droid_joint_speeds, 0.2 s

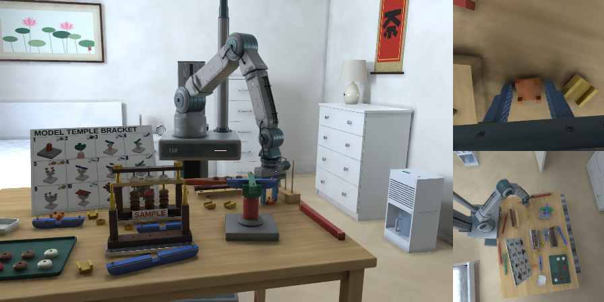R joints -39 52 0 108 1 21 6, 436 299 780, 0 0 -100, 54 -84 0, 44. Torso joints 560. Base. Camera 1716 80 1217, -98 5 -20, 5 100 1

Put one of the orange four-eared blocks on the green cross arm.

[0.00, 0.04, 0.00, -0.02, 0.00, -0.02, 0.00, 0.60, 0.000, 0.000, 0.000, 0.00]
